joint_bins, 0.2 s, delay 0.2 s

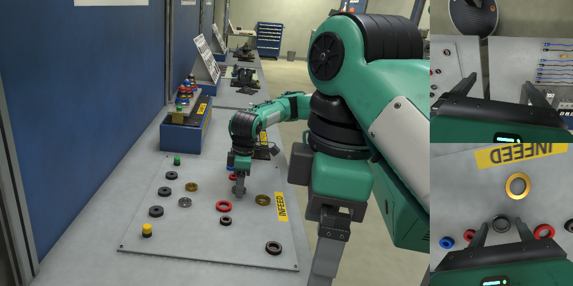R joints 68 43 -77 120 75 -96 65, 475 -157 15, 0 0 -100, -16 99 0, 62. L joints 121 86 -82 133 -59 115 -125, 320 388 293, 0 -1 -100, 0 100 -1, 110. Torso joints 604. Camera 380 703 537, 19 -90 -40, -97 -24 7

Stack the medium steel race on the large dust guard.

128 128 128 128 128 128 128 52 128 128 128 128 128 128 128 255 128
